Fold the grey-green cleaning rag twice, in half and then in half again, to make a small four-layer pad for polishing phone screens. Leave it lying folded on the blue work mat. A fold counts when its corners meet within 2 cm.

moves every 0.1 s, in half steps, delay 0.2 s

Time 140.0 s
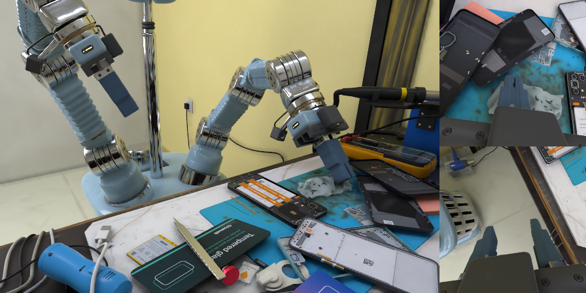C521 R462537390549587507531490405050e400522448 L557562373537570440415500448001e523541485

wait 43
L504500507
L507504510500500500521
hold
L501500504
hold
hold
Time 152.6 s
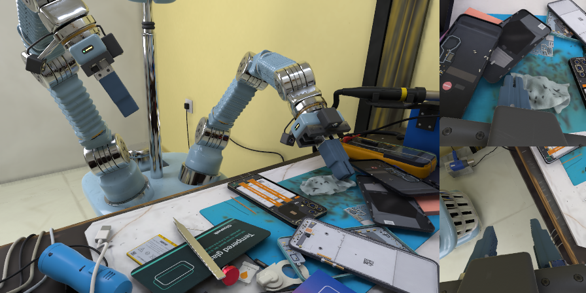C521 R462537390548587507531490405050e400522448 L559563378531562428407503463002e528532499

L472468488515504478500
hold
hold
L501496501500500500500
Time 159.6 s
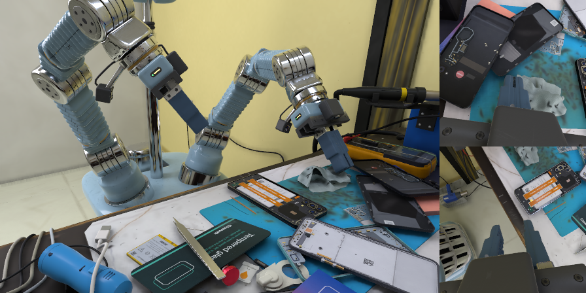C521 R496542382562578505523488403032e413529435 L560561382534571438412500453002e528534496

R597516480500506486500
R592518481500506486496
R588524482500506486500
R583528482500506486496
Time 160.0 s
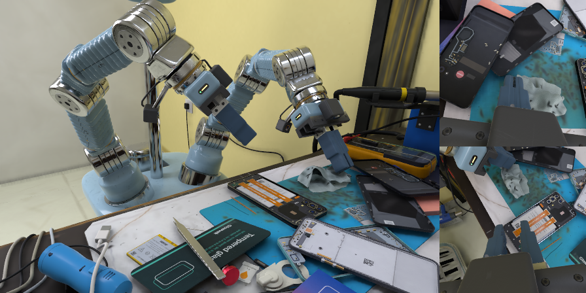C521 R517546378570571504519487403023e425535429 L560561382534571438412500453002e528534496

R578530484500506489500
R574528485500506489500
R548518490
hold
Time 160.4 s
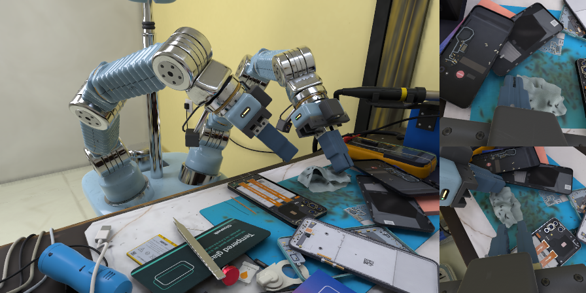C521 R536553374576565501513487402015e438544425 L560561382534571438412500453002e528534496

R500496500
R499496501
hold
hold
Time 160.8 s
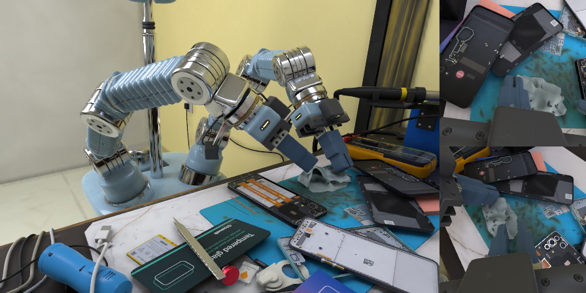C521 R540555373578563501512486402015e440545425 L560561382534571438412500453002e528534496

hold
R501512501511506503500
R503526500521512505500
R506532500520512506500
R506528503513508505500
R508524506
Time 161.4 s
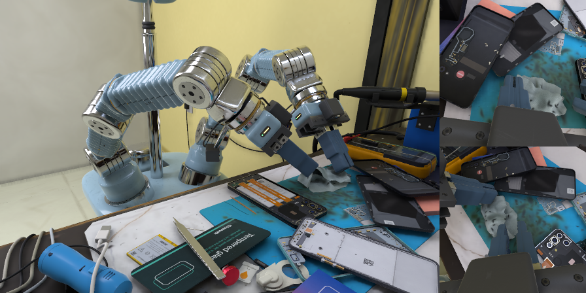C521 R541558373577564502508494401015e441546424 L560561382534571438412500453002e528534496

R507520504
R506510503500500500500
hold
hold
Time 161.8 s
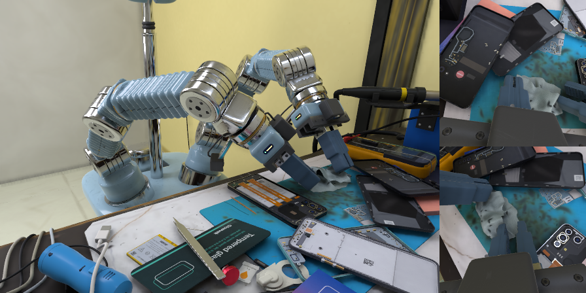C521 R542563373576565503504500400015e441547424 L560561382534571438412500453002e528534496

hold
hold
hold
R499500501
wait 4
R494500497
R487502493
R483502488
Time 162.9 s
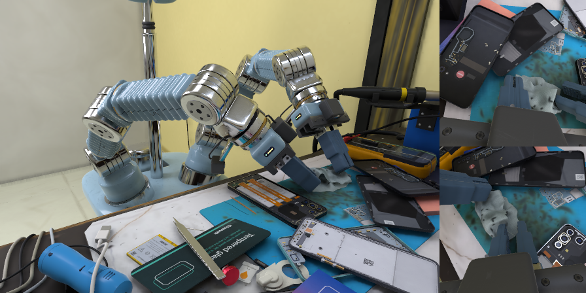C521 R542564373576565503504500400015e441547423 L560561382534571438412500453002e528534496

R482502487
R489502491
hold
hold
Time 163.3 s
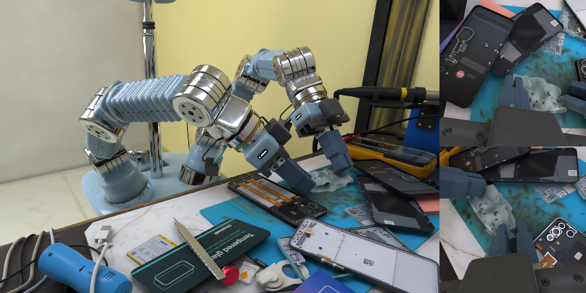C521 R540564371576565503504500400016e440548423 L560561382534571438412500453002e528534496

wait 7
R499504501499500501485
hold
hold
hold
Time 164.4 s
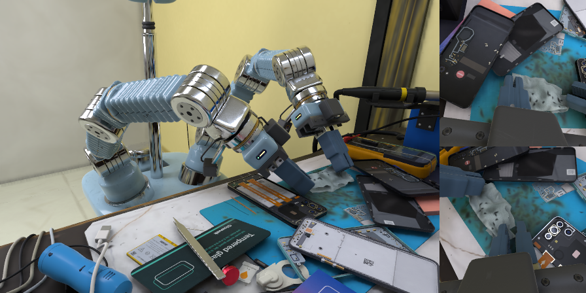C521 R539564371576565503504500400006e440548423 L560561382534571438412500453002e528534496

R500500500
R498484507492492500500 L499496501
R497464514482484498500 L499492501
R494448522480484497500 L497488503
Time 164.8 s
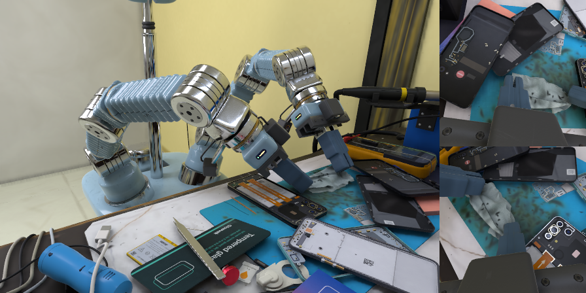C521 R539563371576565503506498400000e440548423 L560561382534571438412500453002e528534496

R494446528487490498500 L496488501
R492446530494494500500 L496490501
R494450528497498500500 L496490501
R495468518
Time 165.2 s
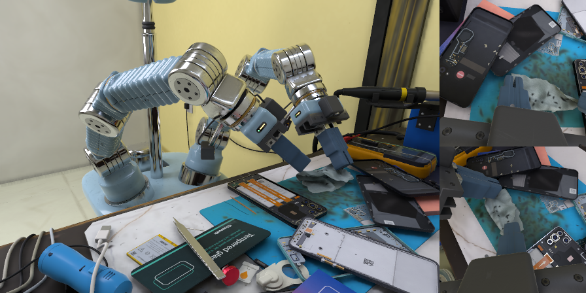C521 R538554375576565503514488402000e439545425 L559560382534571438412500453002e527534496

R497486511
hold
hold
L500496503
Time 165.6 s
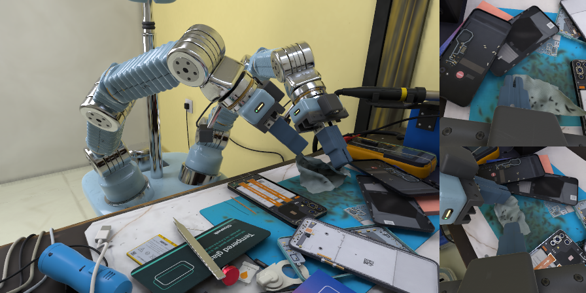C521 R537549378576565503514487402000e439542427 L559559382534571438412500453002e527534496

hold
hold
hold
hold
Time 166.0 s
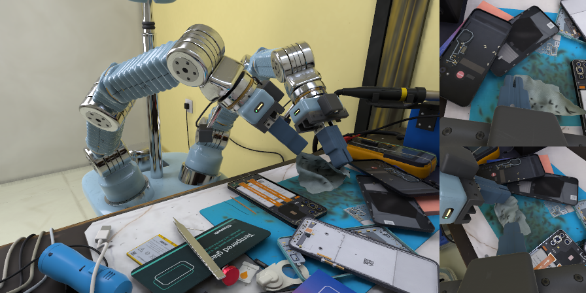C521 R537549378576565503514487402000e439542427 L559559382534571438412500453002e527534496

hold
hold
hold
hold
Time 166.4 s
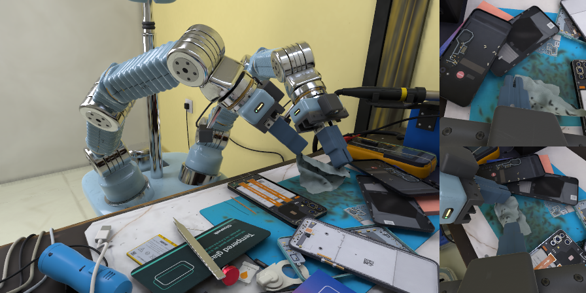C521 R537549378576565503515488402000e439542427 L559559382534571438412500453002e527534496

hold
hold
hold
hold
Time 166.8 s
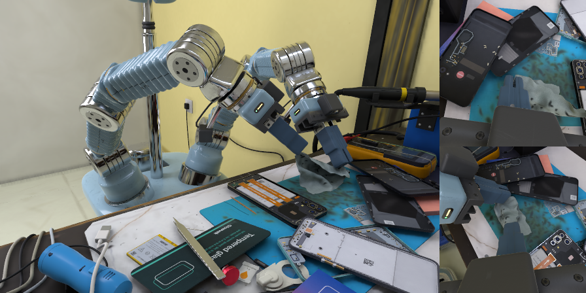C521 R537549378576565503514487402000e439542427 L559559382534571438412500453002e527534496

hold
hold
hold
hold
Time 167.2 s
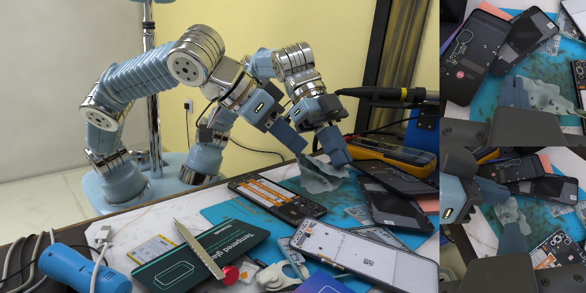C521 R537549378576565503514487402000e439542427 L559559382534571438412500453002e527534496

hold
hold
hold
hold
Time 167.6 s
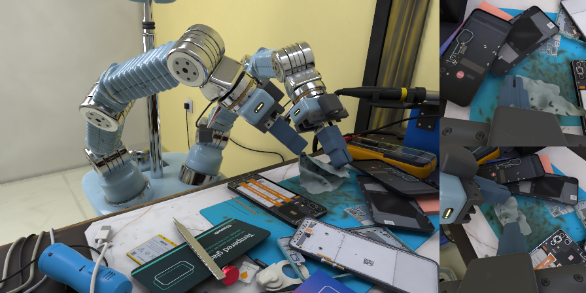C521 R537549378576565503515488402000e439542427 L559559382534571438412500453002e527534496

hold
hold
hold
hold
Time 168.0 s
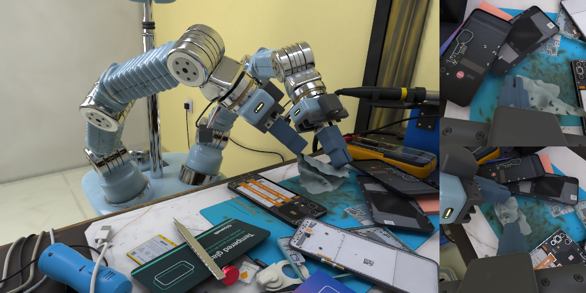C521 R537549378576565503515488402000e439542427 L559559382534571438412500453002e527534496

hold
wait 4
R492506518504494507500 L496498504500502500500
R486516535505488514500 L493500504500506500500
R488526539507484516500 L494500503499508501500
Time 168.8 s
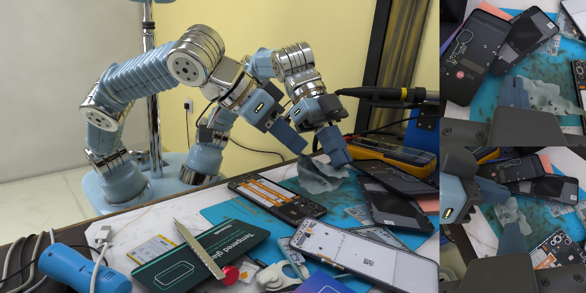C521 R537550378576565503515488402000e439542427 L559559382534571438412500453002e527534496

R489530535505484514500 L497502503499506501500
R492534530505486514500 L496504504500506500500
R494530528507488513500 L494504503500506500500
R498520518505492509500
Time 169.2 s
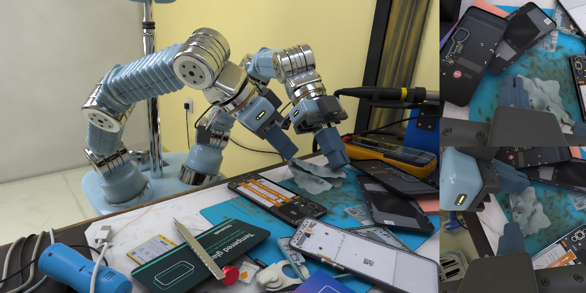C521 R535556386567573515527495404000e440543427 L558560382530571436410500457002e528533498

hold
R497498503
hold
hold
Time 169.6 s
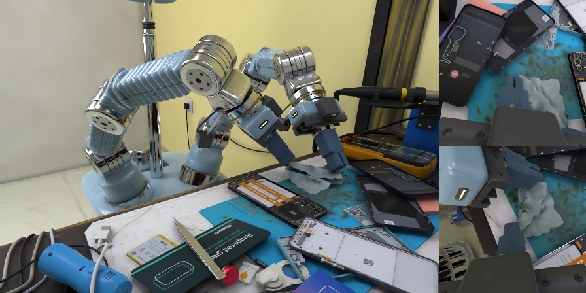C521 R534559388563575519530498405000e442544427 L557561382529571436409500459002e529533498

hold
hold
hold
hold
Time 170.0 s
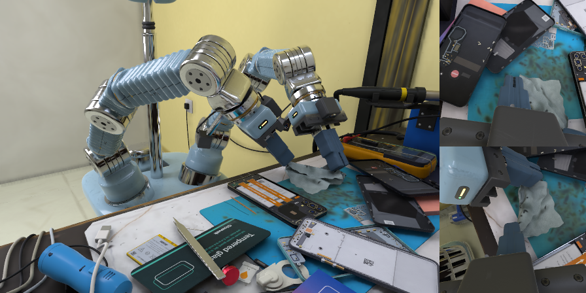C521 R534559388563575519531498405000e442544427 L557561382529571436409500459002e529533498

hold
hold
hold
hold
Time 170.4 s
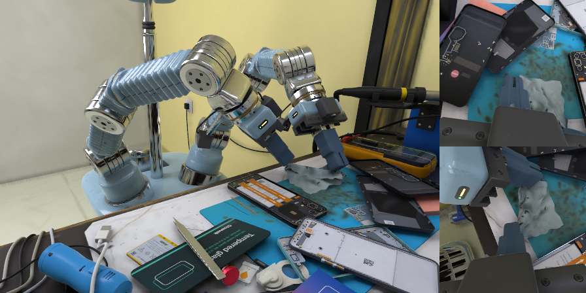C521 R534559388563575519531498405000e442544427 L557561382529571436409500459002e529533498

hold
hold
hold
hold
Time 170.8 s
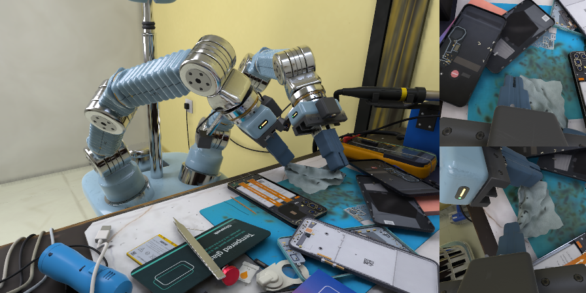C521 R534559388563575519531498405000e442544427 L557561382529571436409500459002e529533498

hold
hold
hold
hold
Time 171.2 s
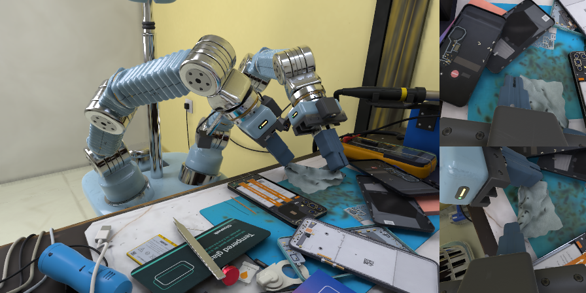C521 R534559388563575519531498405000e442544427 L557561382529571436409500459002e529533498

hold
hold
hold
hold
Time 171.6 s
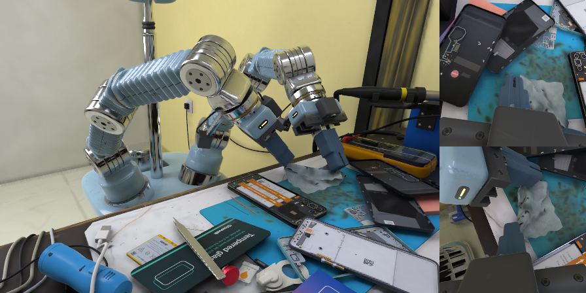C521 R534559388563575519531498405000e442544427 L557561382529571436409500459002e529533498

hold
hold
hold
hold
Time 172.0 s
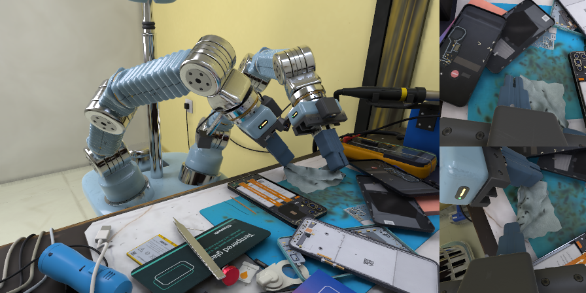C521 R534559388563575519531498405000e442544427 L557561382529571436409500459002e529533498

R502490484497506494500
R502482465495512489500
R504482455493514487500
R505488456493512487500
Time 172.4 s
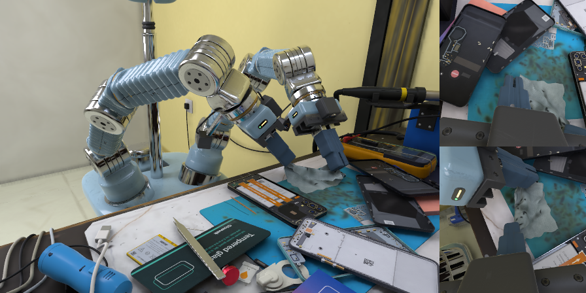C521 R535558385566574517528497404000e441544426 L557561382529571436409500459002e529533498

R508494459493512487500
R508498465495510489500
R505498479496506493500
R502498490
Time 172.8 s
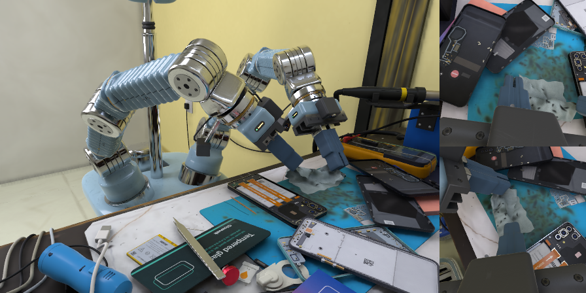C521 R536557376573568507519490402000e440545425 L557561382529571436409500459002e529533498

hold
hold
hold
hold
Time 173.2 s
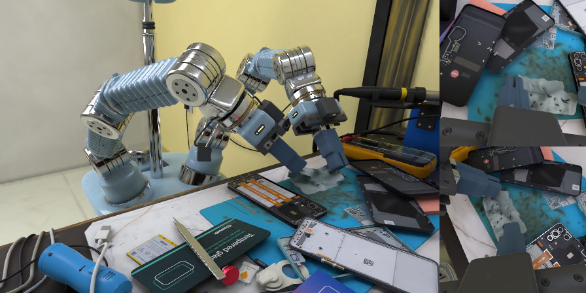C521 R537557374575566506517489402000e440546424 L557561382529571436409500459002e529533498

hold
hold
hold
hold
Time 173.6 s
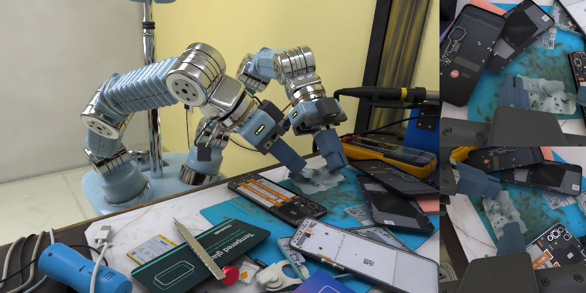C521 R537557374575566505517489402000e440546424 L557561382529571436409500459002e529533498

hold
hold
hold
hold
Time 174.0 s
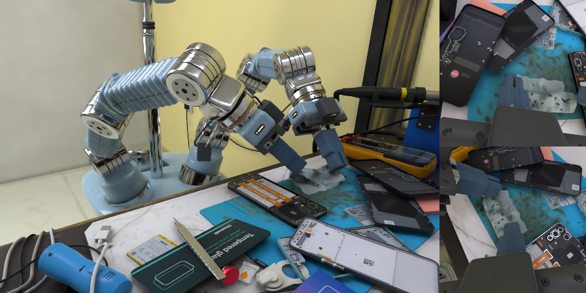C521 R537557374574566506517489402000e440546424 L557561382529571436409500459002e529533498

hold
hold
hold
hold
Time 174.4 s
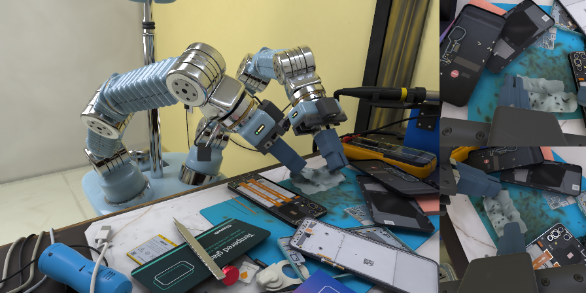C521 R537557374574566506517489402000e440546424 L557561382529571436409500459002e529533498

hold
hold
hold
hold
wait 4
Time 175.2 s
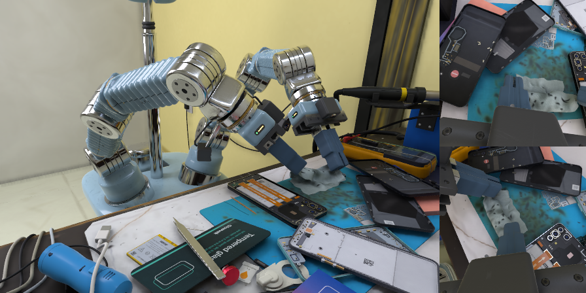C521 R537557374574566506517489402000e440546424 L557561382529571436409500459002e529533498

hold
hold
hold
hold
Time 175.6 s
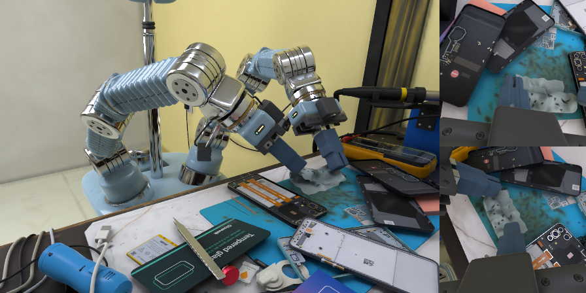C521 R537557374574566505517489402000e440546424 L557561382529571436409500459002e529533498

hold
R503506494499502499500
R506514486499504496500
R508516482497504494500
R509512480497504494500
R510508482497504494500
R510506485499504496500
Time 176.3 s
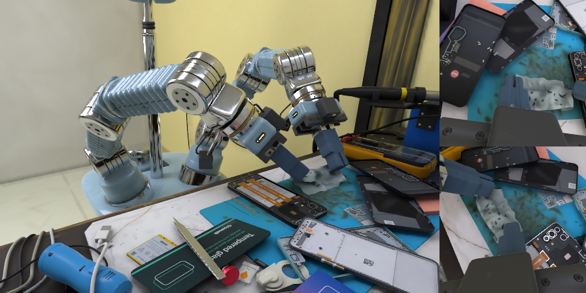C521 R538560371576565503515487402000e440547423 L557561382529571436409500459002e529533498

R506504492
R503500497499502499500
hold
hold
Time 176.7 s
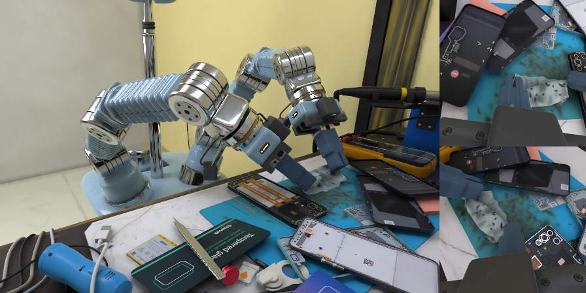C521 R540562368578563501512486402000e441549422 L557561382529571436409500459002e529533498

hold
hold
hold
hold
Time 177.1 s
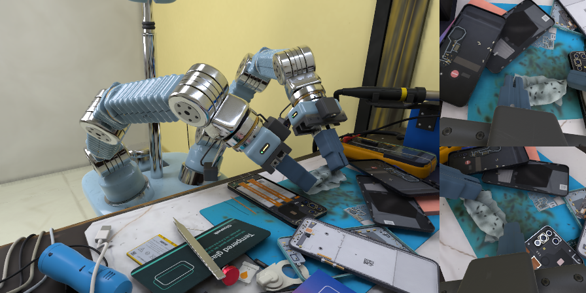C521 R540562368578562500512486402000e440549422 L557561382529571436409500459002e529533498

hold
hold
hold
hold
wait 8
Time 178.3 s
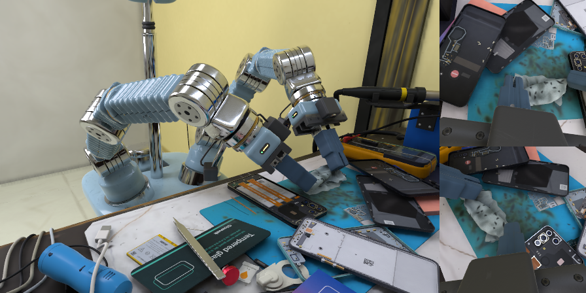C521 R540562368578562500512486402000e440549422 L557561382529571436409500459002e529533498

hold
hold
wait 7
R500496503500500500513
hold
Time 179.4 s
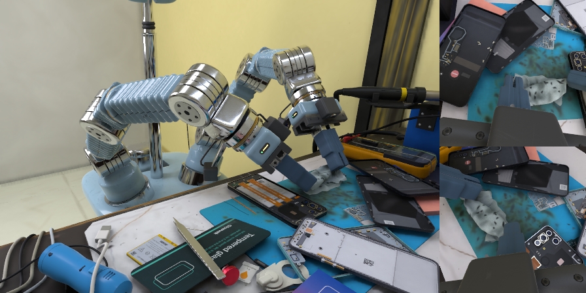C521 R540562368578562500512486402000e440549422 L557561382529571436409500459002e529533498

hold
R497498503
R499496501
R501488499499502496500
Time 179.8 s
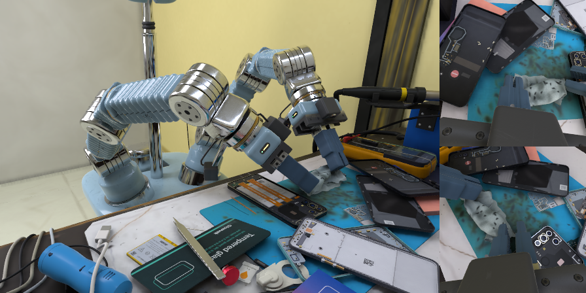C521 R540562368578562500512486402013e440549422 L557561382529571436409500459002e529533498

R504480496497504494500
R496474510504502499500
R488478531513494507500
R485486548518490513500
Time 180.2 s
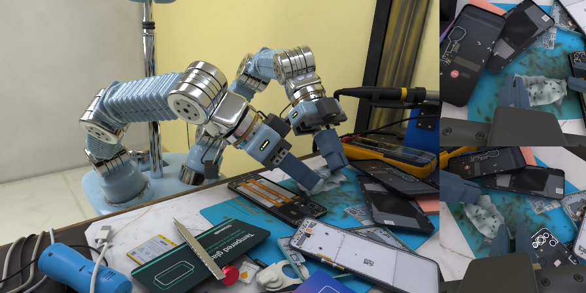C521 R540559367580561499510485402013e440548422 L557561382529571436409500459002e529533498

R487494551519488515500
R489496535514490509500
R495498518507494504500
R497498506
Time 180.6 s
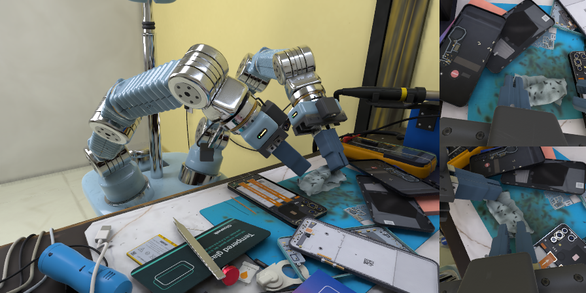C521 R538557375574566511517498401013e445549424 L557561382529571436409500459002e529533498

hold
hold
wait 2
R498498504
hold
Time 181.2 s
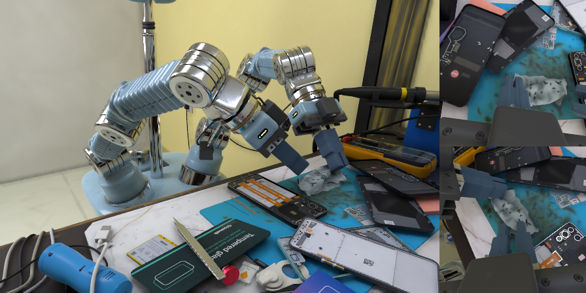C521 R537557376573567514518500402013e447551424 L557561382529571436409500459002e529533498

R498496504
hold
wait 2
R508510512500500500487
R517522517
